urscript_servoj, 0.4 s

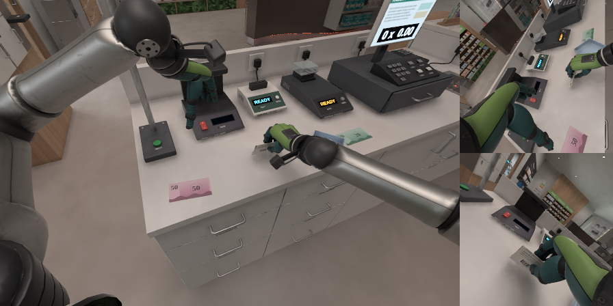R joints 75 19 -91 88 33 -30 49, 622 117 983, 30 32 -90, 62 66 43, 1, tips 16 40 123, 21 56 124, 4 57 125, -12 54 122, -27 56 109. L joints 79 64 -52 125 70 -97 55, 474 266 1174, 0 0 -100, -100 -3 0, 96, tips 15 12 123, 21 -106 124, 4 -106 125, -13 -107 122, -28 -104 102. Camera 123 33 1453, 63 29 -72, 41 -91 0
servoj([1.3077, 0.3382, -1.5797, 1.5312, 0.5825, -0.5254, 0.8578]) # right
rq_move(252) # right
set_thumb([0.016, 0.040, 0.123]) # right
set_index([0.021, 0.056, 0.124]) # right
set_middle([0.004, 0.057, 0.125]) # right
set_ring([-0.012, 0.054, 0.122]) # right
set_little([-0.027, 0.056, 0.109]) # right
servoj([1.3822, 1.1142, -0.9052, 2.1877, 1.2232, -1.6861, 0.9624]) # left
rq_move(0) # left
set_thumb([0.015, 0.012, 0.123]) # left
set_index([0.021, -0.106, 0.124]) # left
set_middle([0.004, -0.106, 0.125]) # left
set_ring([-0.013, -0.107, 0.122]) # left
set_little([-0.028, -0.104, 0.102]) # left

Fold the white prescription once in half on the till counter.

servoj([1.0590, 0.4382, -1.4210, 1.6339, 0.2359, -0.4433, 0.9380]) # right
rq_move(253) # right
set_thumb([0.016, 0.042, 0.123]) # right
set_index([0.021, 0.053, 0.124]) # right
set_middle([0.004, 0.055, 0.125]) # right
set_ring([-0.012, 0.051, 0.121]) # right
set_little([-0.027, 0.053, 0.109]) # right
servoj([1.3830, 1.1132, -0.9057, 2.1877, 1.2226, -1.6878, 0.9625]) # left
